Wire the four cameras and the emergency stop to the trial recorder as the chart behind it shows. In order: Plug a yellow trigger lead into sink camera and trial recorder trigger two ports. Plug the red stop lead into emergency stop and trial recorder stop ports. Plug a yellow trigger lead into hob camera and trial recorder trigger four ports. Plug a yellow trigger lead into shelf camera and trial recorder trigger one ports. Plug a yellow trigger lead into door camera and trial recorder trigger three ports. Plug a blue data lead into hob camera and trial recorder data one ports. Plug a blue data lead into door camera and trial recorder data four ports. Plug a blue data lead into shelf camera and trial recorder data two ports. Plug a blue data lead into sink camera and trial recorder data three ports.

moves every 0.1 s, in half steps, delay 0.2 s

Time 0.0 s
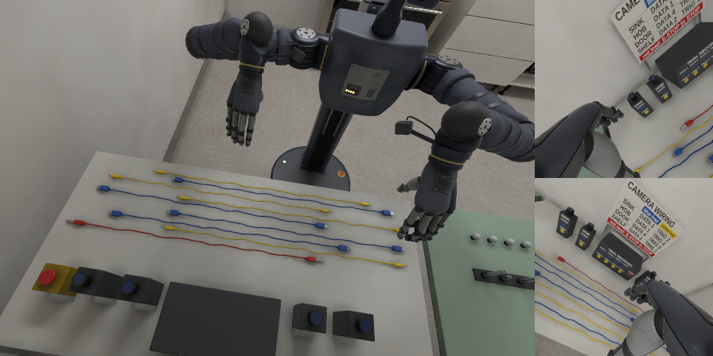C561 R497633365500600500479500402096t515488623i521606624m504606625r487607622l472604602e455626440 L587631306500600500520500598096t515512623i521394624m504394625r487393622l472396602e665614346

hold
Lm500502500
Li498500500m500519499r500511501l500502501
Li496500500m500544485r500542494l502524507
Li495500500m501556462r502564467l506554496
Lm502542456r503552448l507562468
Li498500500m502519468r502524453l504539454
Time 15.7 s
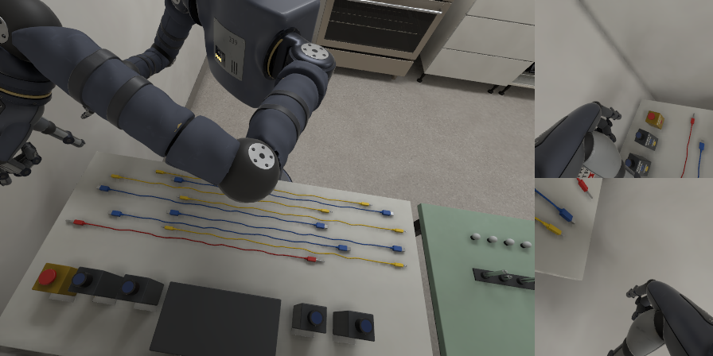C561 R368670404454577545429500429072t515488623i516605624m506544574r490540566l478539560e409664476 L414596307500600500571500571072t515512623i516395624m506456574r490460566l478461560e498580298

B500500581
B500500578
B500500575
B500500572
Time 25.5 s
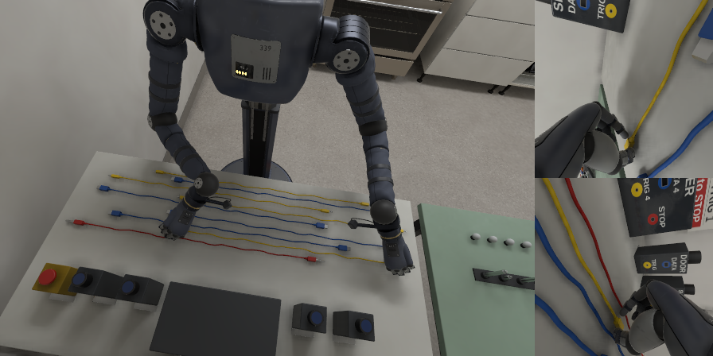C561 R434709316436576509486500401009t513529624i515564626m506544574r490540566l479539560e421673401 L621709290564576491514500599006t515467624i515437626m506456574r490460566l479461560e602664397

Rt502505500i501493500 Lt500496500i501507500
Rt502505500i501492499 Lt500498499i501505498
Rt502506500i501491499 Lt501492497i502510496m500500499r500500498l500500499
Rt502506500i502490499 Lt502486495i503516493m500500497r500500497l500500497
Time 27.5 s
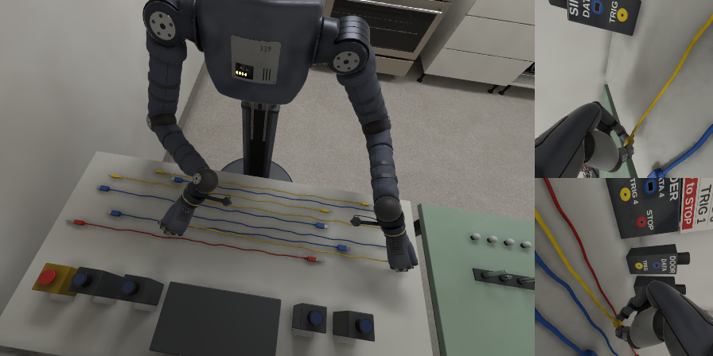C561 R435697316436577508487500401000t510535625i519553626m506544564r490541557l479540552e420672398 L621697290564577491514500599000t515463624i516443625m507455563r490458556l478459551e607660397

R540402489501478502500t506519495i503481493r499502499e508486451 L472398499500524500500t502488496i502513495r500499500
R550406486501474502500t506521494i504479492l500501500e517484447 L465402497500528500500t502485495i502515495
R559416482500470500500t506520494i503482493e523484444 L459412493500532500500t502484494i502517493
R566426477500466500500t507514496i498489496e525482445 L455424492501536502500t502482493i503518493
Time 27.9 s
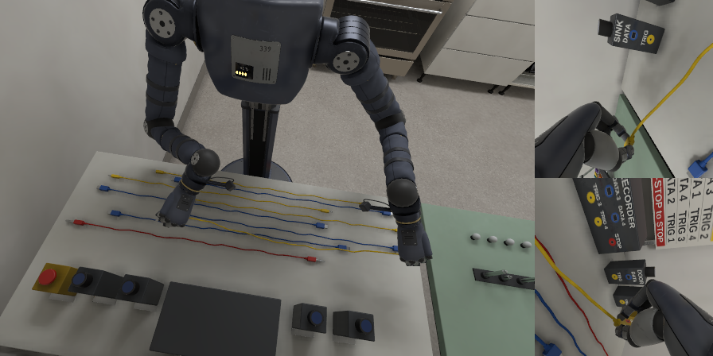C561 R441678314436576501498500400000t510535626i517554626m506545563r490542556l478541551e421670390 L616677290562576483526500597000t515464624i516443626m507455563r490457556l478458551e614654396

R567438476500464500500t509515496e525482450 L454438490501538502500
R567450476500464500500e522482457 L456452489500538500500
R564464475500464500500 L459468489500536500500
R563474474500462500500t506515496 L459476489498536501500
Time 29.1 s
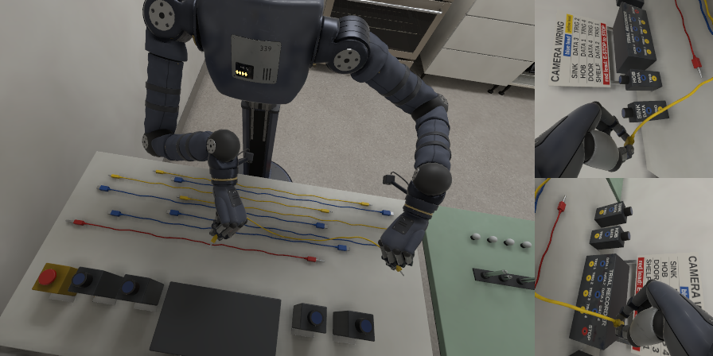C561 R483657295456576452574500433000t509535625i518553626m506545563r489543556l478542551e426659367 L588657280529576442590499544000t515463624i516443626m507455563r490457556l478458551e629632387

R536544472499462498500 L474544482500538500500
R534554471500462500500 L475552481500538500500
R529564472502462499500 L477562480500538500500
R525574470500464497500 L477572477500536500500
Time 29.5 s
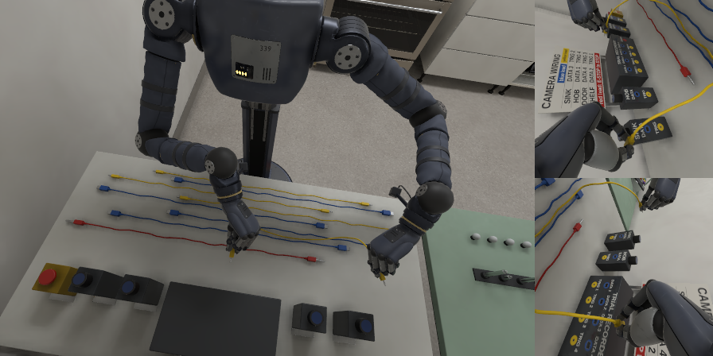C561 R492665289472576442590500457000t508536625i517553626m506545563r489543556l478542551e423658367 L581666276511577437599500516000t515463624i516443626m507455563r490457556l478458551e625636381

R521588468499468498500 L479584476500532500500
R517598469499472498500 L482594476500528500500t502488496i502513495
R512598473500484500500 L486596478500516500500t502493498i501508497
R506592475 L490590477t502492498i501509497
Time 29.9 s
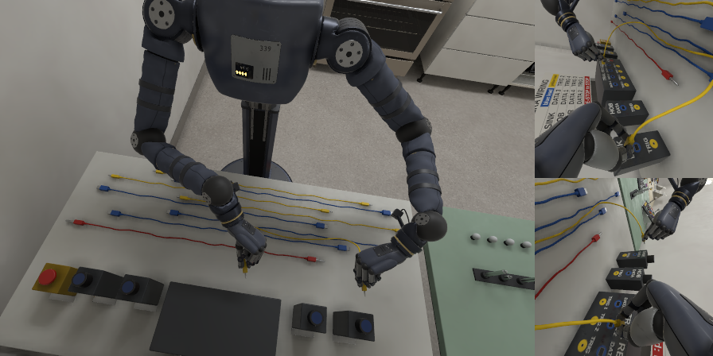C561 R499682282488576437598500481000t508536625i517553626m506545563r489543556l478542551e422656366 L576683271494577436600500491000t515463624i516443626m507455563r490457556l478458551e615645372

R501574482 L494570482499500498500t502490497i502511496
R497552487 L496546485t502487495i502513495
R497526492 L499522493t502485495i503515495
Rt510519494i503483493 L499506498t501491497i501509497
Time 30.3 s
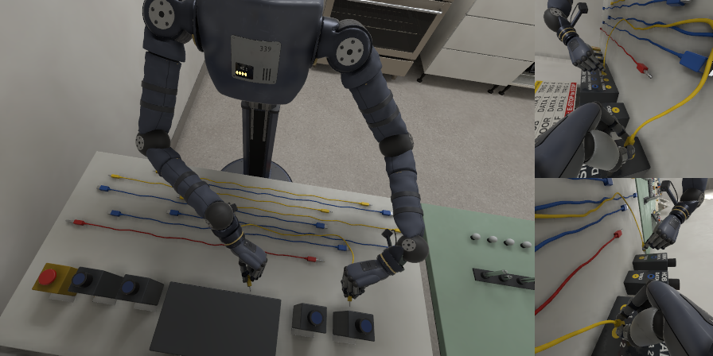C561 R500699277490576436599501486000t508536625i517553626m506545563r489543556l478542551e426658366 L574699267491577437599501486000t516464624i516442626m507455563r490457556l478458551e607651368

Rt509514497i501487496 Lt501492498i501508498
hold
Rt509512497i495487495 Li501509497
Ri500486495
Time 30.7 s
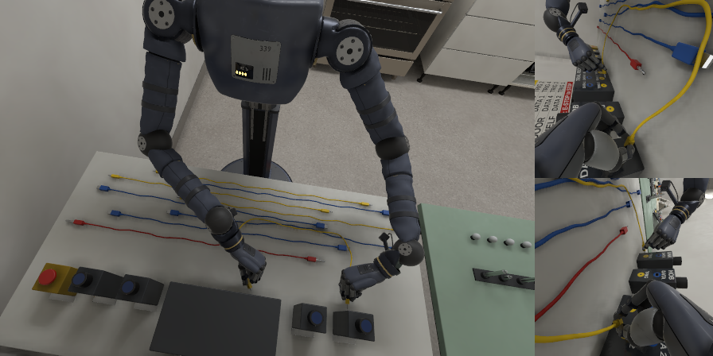C561 R500702276490576436599500486000t509538625i524552626m506545563r489543556l478542551e426658366 L573702265491577436599500486000t516464624i516442626m507455563r490457556l478458551e606652367

hold
L503498500
Rt504517495i502488496
hold
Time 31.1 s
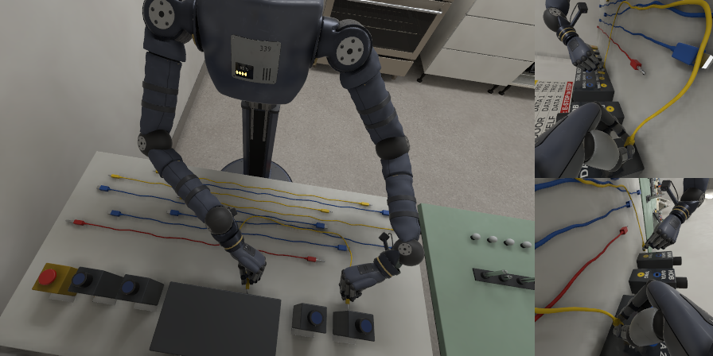C561 R500702276490576436599500486001t513533626i516553626m506545563r489543556l478542551e426658366 L573702266491577436599500486000t516464624i516443626m507455563r490457556l478458551e606652367

hold
R500496497500502500500t503518495i502488496 L496498495
R502494496502504499500 L493494491t501491497
R501496494i502487496 L494496489
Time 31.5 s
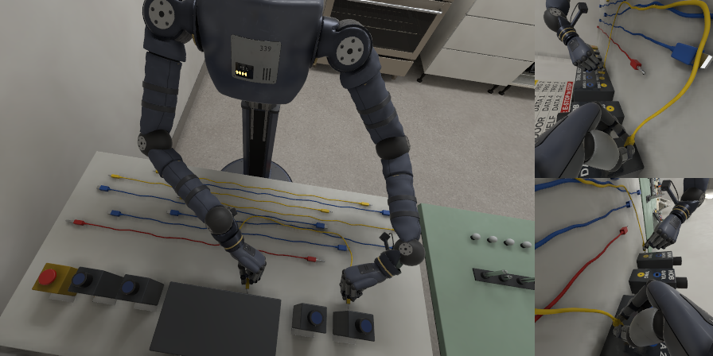C561 R500702276490576436599500486001t512533626i516553626m506545563r489543556l478542551e426658366 L574702266491577436599500486000t516464624i516443626m507455563r490457556l478458551e606652367

R499498493 L497500492
R499498493 L497500492
R499500493 L498498491
R501500492500498500500 L498500491
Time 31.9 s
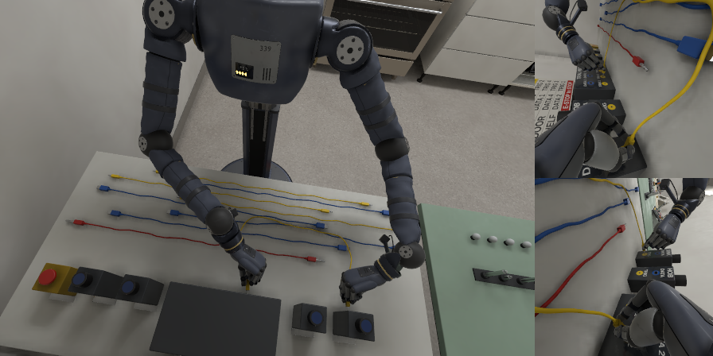C561 R500701275490577437599500484001t511533626i516553626m506545563r489543556l478542551e427657365 L573701263491577436599500486000t516464624i516442626m507455563r490457556l478458551e605651365

R503498488500496500500t503519494i502486495 L499500493
Rt503521493i503484494 L499500493
Rt501523492i503482493
Rt502525491i504479491 Lt501489496i502511496
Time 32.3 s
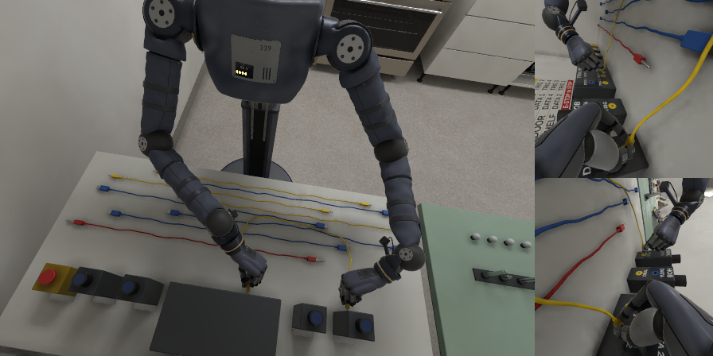C561 R501701274491577437599500485001t513533626i516553626m506545563r489543556l478542551e428656363 L573701262491577436599500486000t516464624i516443626m507455563r490457556l478458551e603651363

R498502491t502526491i502477490 Lt500487495i502513495
Rt507521493i499480491 Lt501485494i503515494
Rt513522493i502480491 Lt501483494i503517494
Rt515523493 Lt501482493i503518493
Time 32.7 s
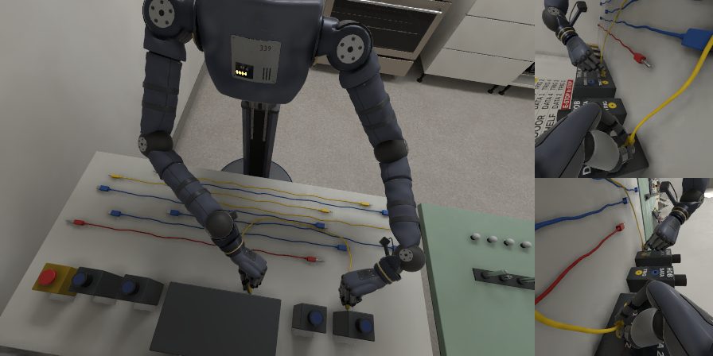C561 R501701273491577437599500486000t502538623i518550625m506545563r489543556l478542551e428656363 L572701262491577437599500486000t516463624i516443625m507455563r490457556l478458551e603651363

Rt514517495i501486494 Lt501480493i503520492
R501500504t514514497i501490496
R502500509i501489496
R501500512t513510499i501492497 Lt501481492
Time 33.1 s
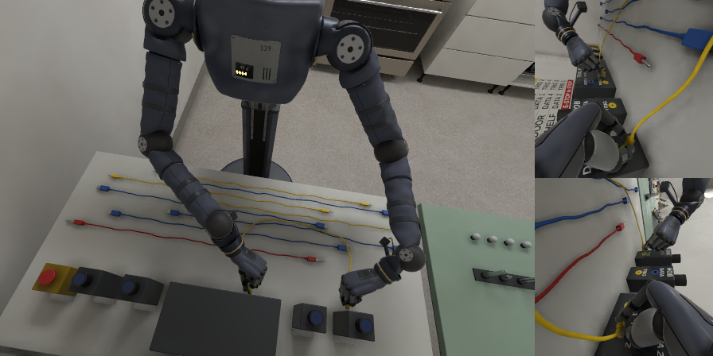C561 R501701273491577437599500486000t502538623i518550625m506545563r489543556l478542551e428656363 L572701262491577436599500486000t516463624i517443626m507455563r490457556l478458551e603651363

R500500513t510510499i500491497m500500501r500499501
R499500508t507510498m500500502l501499501
Ri500492497r500499502l501499502
R500500500m500500502
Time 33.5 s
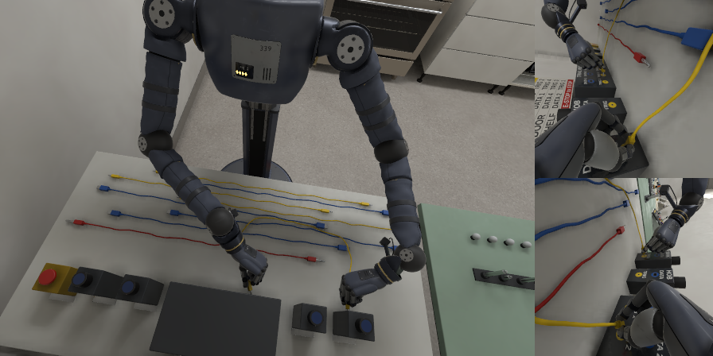C561 R501701275491577437599500486000t507534625i518552626m506545563r490543556l478542551e427657365 L573701262491577436599500486000t516462624i519443626m507455563r490457556l478458551e603651363

Rr500500502 L499500498
Rm500499502
hold
hold
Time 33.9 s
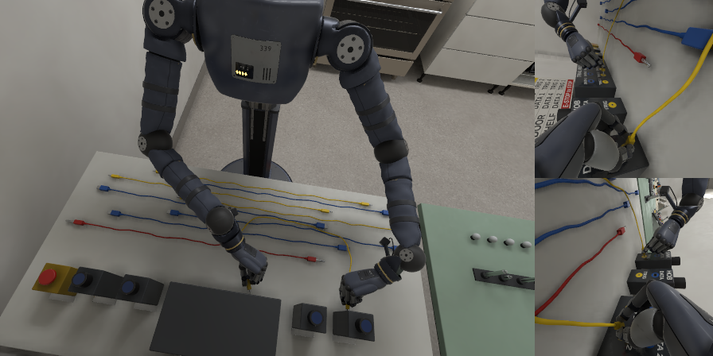C561 R501701275491577437599500486000t507532625i517550625m506545565r490542558l478541553e427657365 L573701262491577436599500486000t516462624i519443626m507455563r490457556l478458551e603651363

R502502499497508500500 Lt502482493i501521491
R502502499497516500500
R503502500497520500500
R502502499498522501500
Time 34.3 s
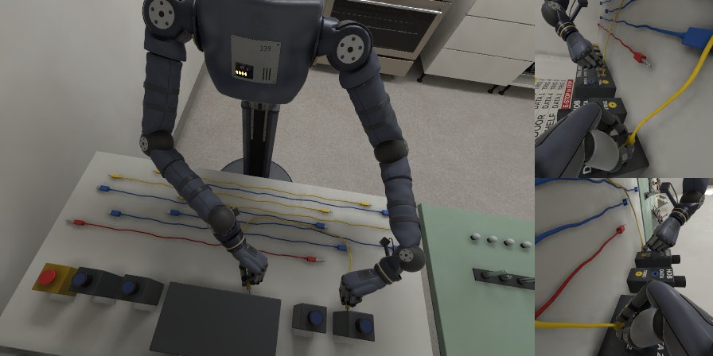C561 R501701275487576437598500480000t507532625i517550625m506544567r490542559l478541553e429659366 L573701262491577436599500486000t516462624i520443626m507455563r490457556l478458551e603651363

R502502499498522501500i501494498l500500501
R502502499496520501500t506515497
R502502499496520501500t506514497 Lt503482493i499521490
R502500499498520501500
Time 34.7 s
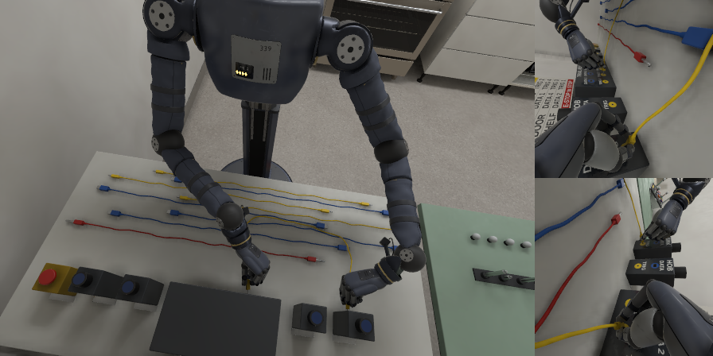C561 R501701275477575438594499465000t507532625i517550625m506544567r490542559l478541554e436663371 L573701261491577436599500486000t517462624i521443626m507455563r490457556l478458551e603651363

R502500499498512501500i501494498
Lt502487496i497515494
Lt502492498i496510496
Lt502491497i497511496
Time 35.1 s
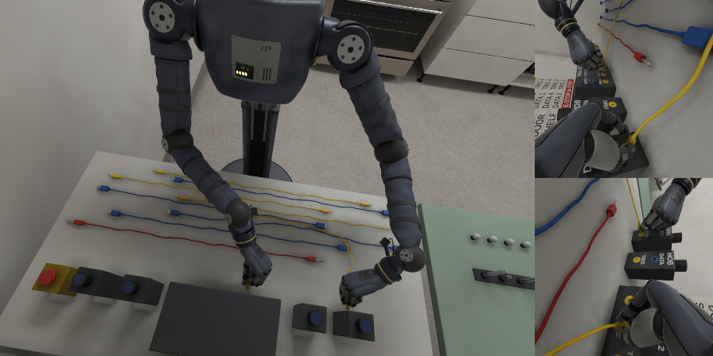C561 R501701275471574440590499456000t507532625i517551625m506544567r490542559l478541554e440665372 L573701261491577436599500486000t517463624i521443626m507455563r490457556l478458551e603651363

Lt503487496
Lt502485494i502513495
Lt502483494i503515494
R501502502499504498500 Lt502482493i503517493
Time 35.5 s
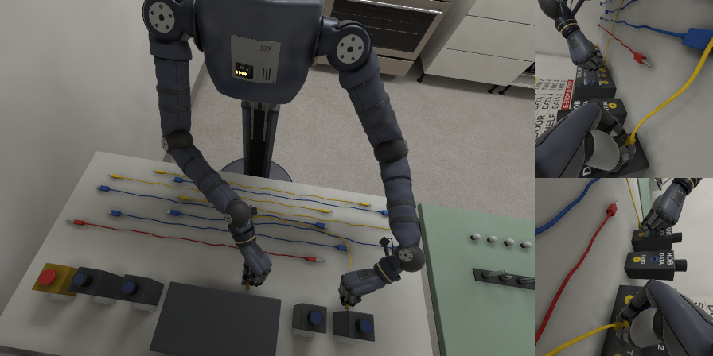C561 R501701275471574439590499456000t507533625i517551625m506544567r490542559l478541554e440665372 L572701262491577437599500486000t518464624i516443626m507455563r490457556l478458551e603651363

R501502502497506500500 Lt502480492i504520492
R502502499496504501500 Li503520492
R501500494 Lt501482493i500519492
R499500493 Li496521490
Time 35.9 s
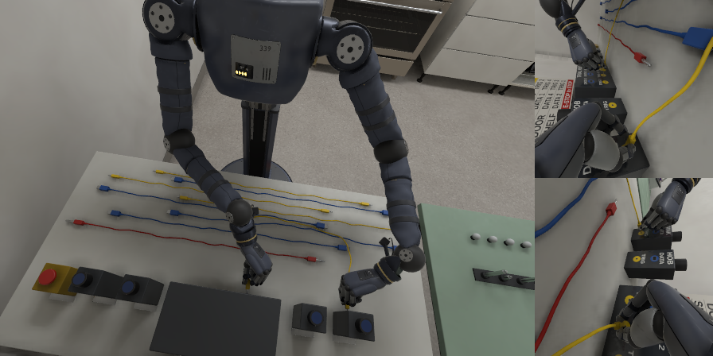C561 R501702275469573439589498454000t507533625i517551625m506544567r490542559l478541554e441666374 L573701261491577436599500486000t519463624i524443626m507455563r490457556l478458551e603651363

R498500491 Lt503481493i502521491
R500502490500490500500 Li504520492
R503500490500476500500
R499500493500480500500
